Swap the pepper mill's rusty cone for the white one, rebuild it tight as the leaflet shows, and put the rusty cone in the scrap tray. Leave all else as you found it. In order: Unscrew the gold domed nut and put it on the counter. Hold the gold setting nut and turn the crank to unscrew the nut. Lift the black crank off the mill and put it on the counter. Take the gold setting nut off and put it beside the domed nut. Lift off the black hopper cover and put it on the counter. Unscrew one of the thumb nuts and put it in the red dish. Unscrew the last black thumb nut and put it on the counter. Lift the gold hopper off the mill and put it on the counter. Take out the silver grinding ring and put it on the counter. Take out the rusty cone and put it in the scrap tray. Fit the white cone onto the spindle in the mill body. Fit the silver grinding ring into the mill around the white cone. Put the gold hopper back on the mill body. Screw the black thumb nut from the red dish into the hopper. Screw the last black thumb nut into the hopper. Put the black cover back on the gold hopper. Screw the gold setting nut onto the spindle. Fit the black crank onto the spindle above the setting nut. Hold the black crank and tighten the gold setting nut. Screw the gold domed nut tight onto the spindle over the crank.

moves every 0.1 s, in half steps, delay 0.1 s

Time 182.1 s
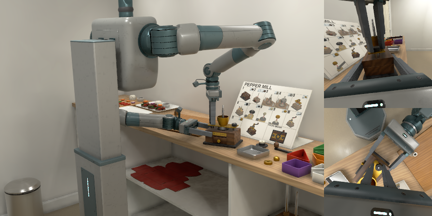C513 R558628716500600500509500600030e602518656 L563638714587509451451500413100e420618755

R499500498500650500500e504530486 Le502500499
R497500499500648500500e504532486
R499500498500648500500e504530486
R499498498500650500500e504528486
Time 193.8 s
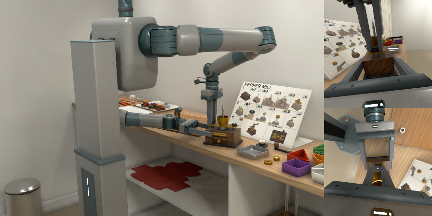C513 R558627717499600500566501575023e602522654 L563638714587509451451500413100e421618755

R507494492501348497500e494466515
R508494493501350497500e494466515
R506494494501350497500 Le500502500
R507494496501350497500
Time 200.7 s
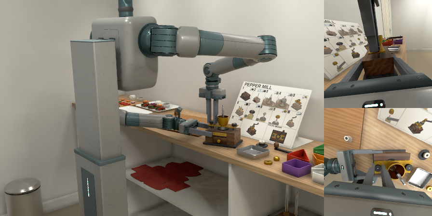C513 R559627717500600500584500446023e603530650 L563638714587509452451500413100e420618754

R500498491499348498500e500468512
R501498490499348498500e498468513
R501498490499348498500e496468514 Le502500503
R504498491499350498500e496470514
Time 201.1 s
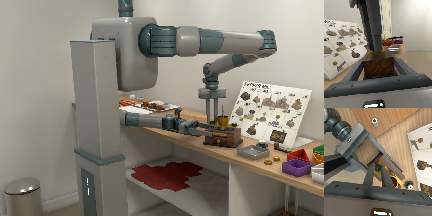C513 R558627717499600501597500524023e603526652 L563638714587509452451500413100e420618754

R504496491499350498500e496468514 Le503500505
R507496492501350497500e496468514
R507496492501348497500e496468514
R508496493501348497500e494468515
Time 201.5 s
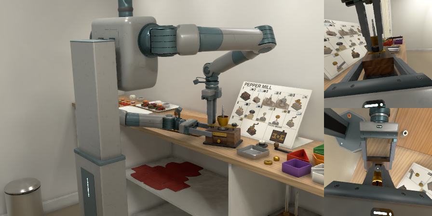C513 R558627717499600500550500587023e602521655 L563638714587509451451500413100e421618754

R506496494501348497500
R506496494501348497500
R507496496501350497500
R505494497502350496500e493470513
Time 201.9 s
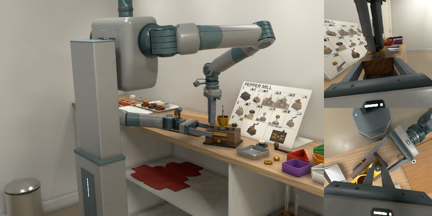C513 R558627716499600500471500596023e601517657 L563638714587509451451500413100e421618754

R505494497503350498500e492470514
R503494498502348499500e493470513
R503494498502348499500e492472514
R502494499502348499500e492474514
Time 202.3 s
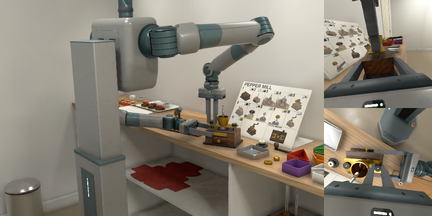C513 R558627716499600499411500546023e600513659 L563638714587509451451500413100e421618755

R502494499502356499500e494476510
R500494500502394499500e495482507 Le501498502
R500494500502438499500
hold
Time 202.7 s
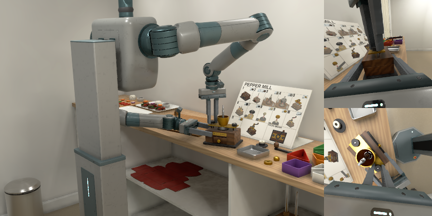C513 R559627716500600499404500471023e599509661 L563638714587509451451500413100e421618754

hold
hold
hold
R499496498
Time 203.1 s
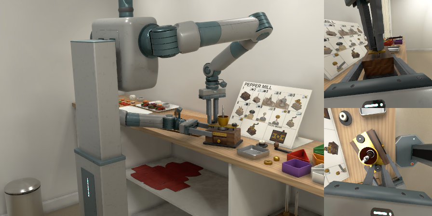C513 R559627716500600499408500461023e599509662 L563638714587509451451500413100e420618754

R499498498502500499515
R499500498502500499506
hold
R497500499500500500500
R497500499500508500500
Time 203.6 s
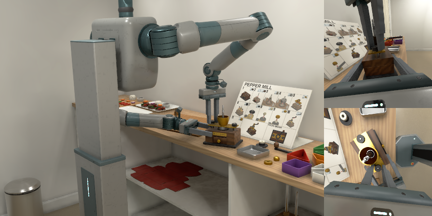C513 R559627716500600500408500461029e599509661 L563638714587509451451500413100e421618754

R497498499500544500500
R499500498500588500500
R499498498500624500500e506520490
R498500497500640500500e508522486
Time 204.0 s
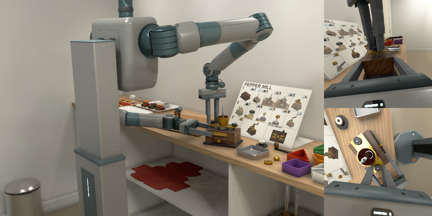C513 R559627716500600500402500478029e599510661 L563638714587509451451500413100e421618755

R497498499500646500500e507522487 Le501500497
R499500494500650500500e509526483
R501498497500650500500e507526484 Le500502500
R499500498500650500500e507526484
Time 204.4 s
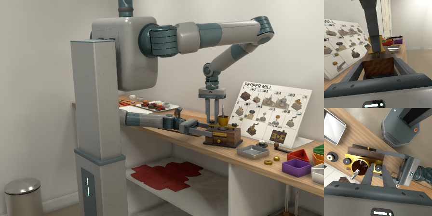C513 R559627716500600500415500552029e601513659 L563638714587509451451500413100e421618754

R502500499500650500500e507528484
R501498497500650500500e506528485
R501498497500650500500e506528485
R501498497499650498500e506528485
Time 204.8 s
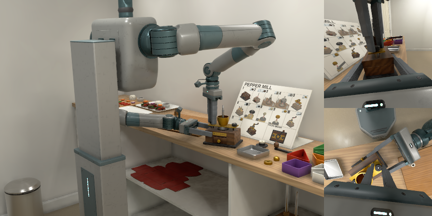C513 R558627716499600500469500595029e602517656 L563638714587509451451500413100e421618755

R501498497499650498500e505528488 Le501500497
R499498498500650500500e504528486
R499500498500650500500e504530486 Le500502500
R499498498500648500500e504528486
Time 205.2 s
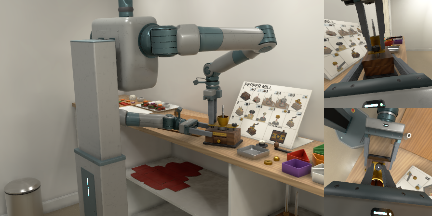C513 R559627716500600500557500582029e602521654 L563638714587509451451500413100e421618754

R496500498500648500500
R497498499500648500500
R497498499500650500500
R497498499500650500500e500532488
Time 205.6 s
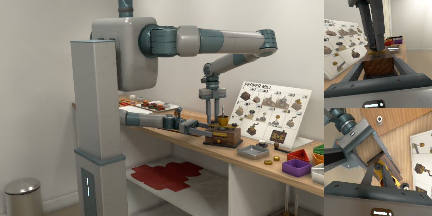C513 R559627716500600500599500516029e603526652 L563638714587509451451500413100e421618755

R499500494498650501500e500530488 Le501498497
R499500494500650500500e501530486
R499500498500650500500e501532486
R502498499500650500500e499534487
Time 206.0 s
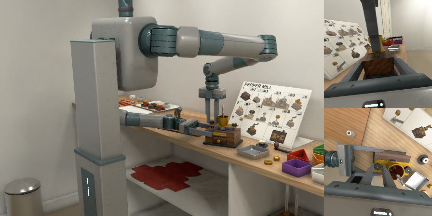C513 R558627716500600500580500440030e603531650 L563638714587509451451500413100e421618754

R502498499500650500500e499534487
R501498497500650500500e498534485
R501498497500650500500e497536486
R502500496499642498500e497534486
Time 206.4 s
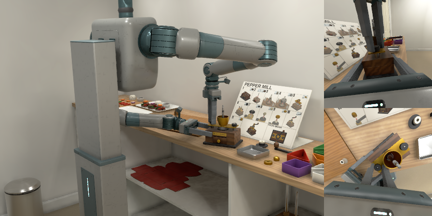C513 R558627716500600500521500402029e603536648 L563638714587509451451500413100e421618755

R502500496499606498500e497526490 Le502500499
hold
R499500498500526500500
R497498499500508500481
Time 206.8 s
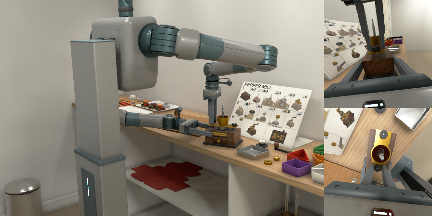C513 R559627716500600500451500413029e603540646 L563638714587509451451500413100e421618754

hold
hold
hold
hold
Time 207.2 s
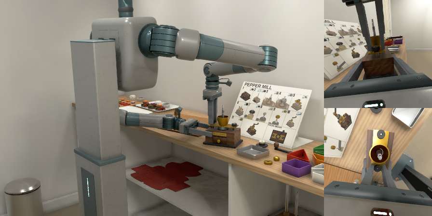C513 R559627716500600500447500415029e603541646 L563638714587509451451500413100e421618755

hold
hold
hold
R496498498500492500500
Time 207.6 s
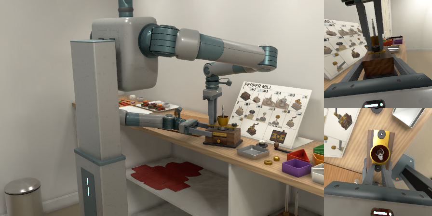C513 R559627716500600500447500415024e603541646 L563638714587509451451500413100e420618755

R498498497500456500500
R498498497500412500500
R498498497500376500500e502468512
R498498497500358500500e503462514
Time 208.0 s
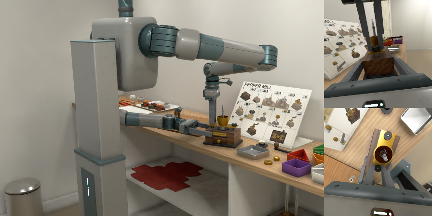C513 R559627716500600500463500407024e603540646 L563638714587509451451500413100e420618755

R495498496500352500500e502462515
R494498494500350500500e502466515 Le502500499
R496498493500348500500e501466513
R496498493497348499500e501468513
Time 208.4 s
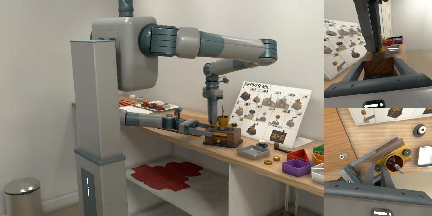C513 R559627717500600501538501408024e603534648 L563638714587509451451500413100e420618755

R497498490497348499500e501468513 Le502500499
R499498489497348499500e499466514
R500498488497350499500e499466514
R500498488499350498500e497466515
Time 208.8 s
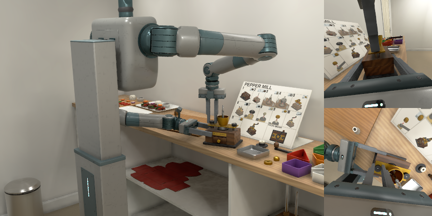C513 R558627717500600501597501474024e603529651 L563638714587509452451500413100e420618754

R502498487499350498500
R504498486498348497500
R505496488498348497500
R505496488498348497500e495468516
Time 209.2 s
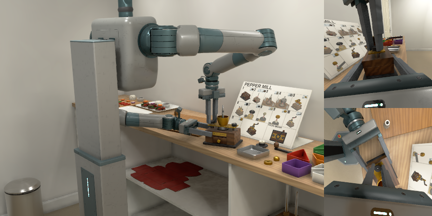C513 R558627717499600502585500552024e603525652 L563638714587509452451500413100e420618754

R506498490498350497500e495466516
R507498489498350497500e495466519 Le502500503
R508496491500350496500e494468517
R508496493500350496500e493468516 Le500502504
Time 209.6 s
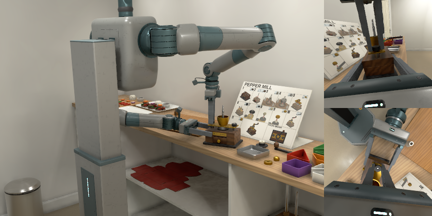C513 R557627717498600501531500595024e602520655 L563638714587509451451500413100e421618754

R509496495500350496500e494470515
R509496495501350497500e493470516
R507496496501348497500e493472516
R508496498501348497500e493472516
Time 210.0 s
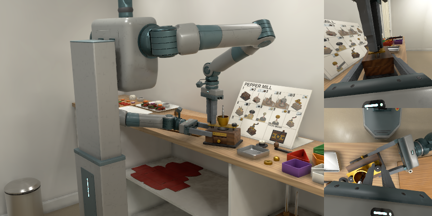C513 R558627716499600500453499588024e601516657 L563638714587509451451500413100e421618754

R506496499501348497500e493474513 Le501496502
R506496499502350499500e493474513
R504496500502350499500e493474513 Le500500504
R504496500502358499500e494476510
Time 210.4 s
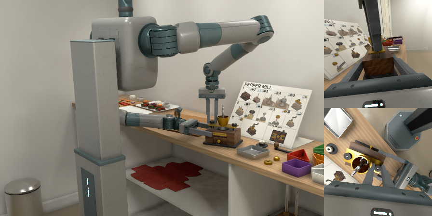C513 R558627716499600499401499516024e600512660 L563638714587509451451500413100e421618754

R502496499502394499500e495482507 Le500502504
R500496500502438499500
R500496500502472499500
hold
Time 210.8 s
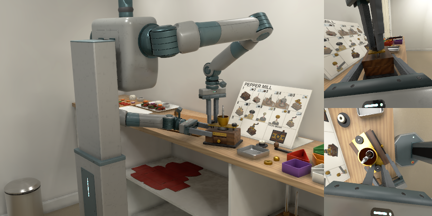C513 R559627716500600499407499463024e599509661 L563638714587509451451500413100e421618754

hold
hold
R500494500
hold
R498492501
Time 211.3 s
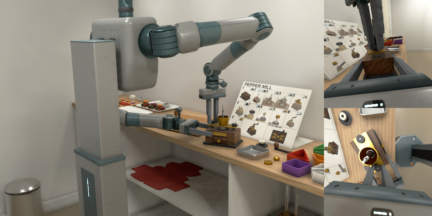C513 R559627716500600500408500460024e599509661 L563638714587509451451500413100e421618754

hold
hold
R497496499
R497500499502500499515
R497502499502500499506
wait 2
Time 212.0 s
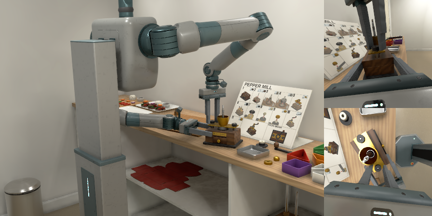C513 R559627716500600500408500460038e599509661 L563638714587509451451500413100e421618754

R498502497500508500500
R498500497500546500500
R499498498500588500500
R499498498500624500500e506520490
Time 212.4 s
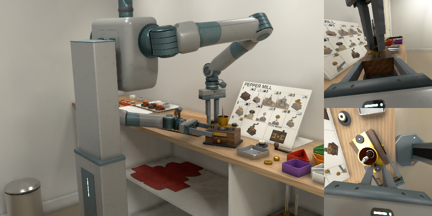C513 R559627716500600500406500466030e599509661 L563638714587509451451500413100e421618754

R499498498500640500500e506522490
R498500497500646500500e507522487 Le500498500
R498500492500648500500e509526483
R498498497500650500500e507526484 Le501500502
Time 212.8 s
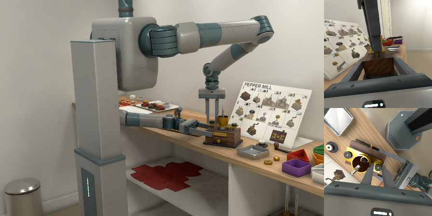C513 R558627716500600500406500534030e600512659 L563638714587509451451500413100e421618754

R497498499500650500500e507528487
R499500498500650500500e507528487 Le500502504
R499500494500650500500e507528484
R501500497500650500500e506528485
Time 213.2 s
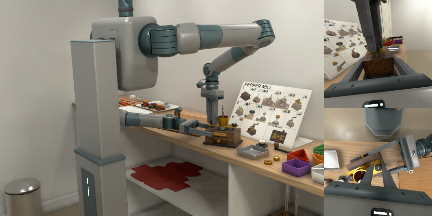C513 R558627716500600500450500587030e601516657 L563638714587509451451500413100e421618754

R500498500500650500500e506528485
R500498500500650500500e504532486
R497498499500650500500e504530486 Le502500499
R499498498500650500500e504528486
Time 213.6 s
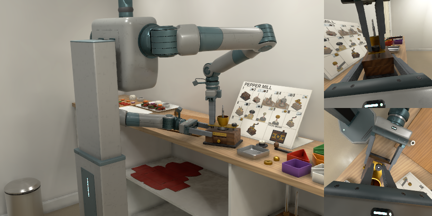C513 R558627716500600500539500592030e602521655 L563638714587509451451500413100e421618754

R499500498500650500500
R499498498500650500500
R500498500500650500500
R499498498500648500500e502530487
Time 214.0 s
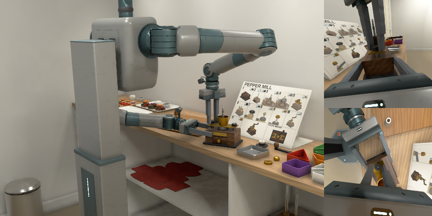C513 R559627716500600500594500535030e603525652 L563638714587509451451500413100e421618755

R500498500500648500500e500528488
R497500495498650501500e500530488 Le501500497
R498500492500650500500e500534484
R498500497502650499500e500534484 Le500500500
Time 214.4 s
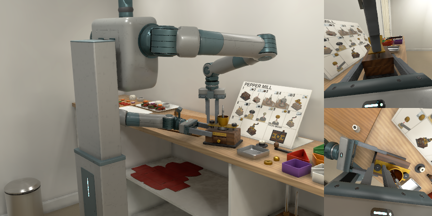C513 R559627716500600500590500457030e603530650 L563638714587509451451500413100e421618755

R499500498502650499500e500534484
R500500496500650500500e498536485
R497500495500650500500e498538485
R501498497500650500500e497536486
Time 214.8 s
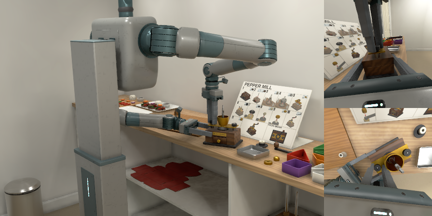C513 R559627716500600500531500405030e603535648 L563638714587509451451500413100e421618755

R501500497500642500500e497534486 Le500502500
R502500499500604500500
R500500500500562500500
hold
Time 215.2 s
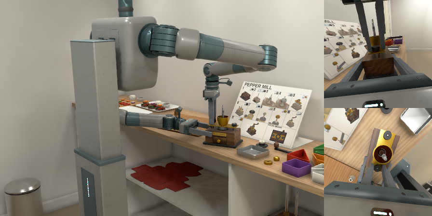C513 R559627716500600500458500409030e603541646 L563638714587509451451500413100e421618755

R497498499502508499480
hold
R496498498500500500500
hold
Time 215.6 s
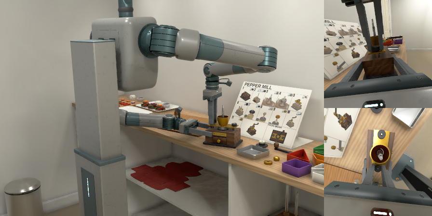C513 R559627716500600500447500415025e602541646 L563638714587509451451500413100e421618755

R496498498500492500500
R496498498500454500500
R496498498500410500500
R496498498500376500500e502468512
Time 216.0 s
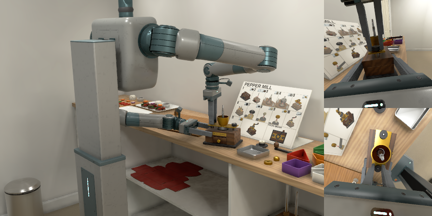C513 R559627716500600500452500412025e602541646 L563638714587509451451500413100e420618755

R495498496500358500500e503464514 Le503500501
R493498495500352500500e502462515
R493498495500348500500e502464515 Le503500501
R493498492500348500500e500464516
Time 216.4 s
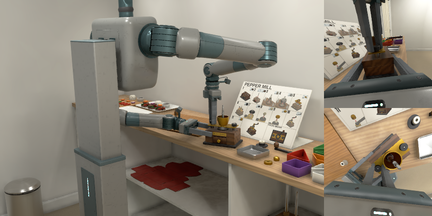C513 R559627717500600500528500404025e603536648 L563638714587509451451500413100e420618754

R493498492500348500500
R494496490498348501500
R496496489497348499500
R498496488497348499500e499466514
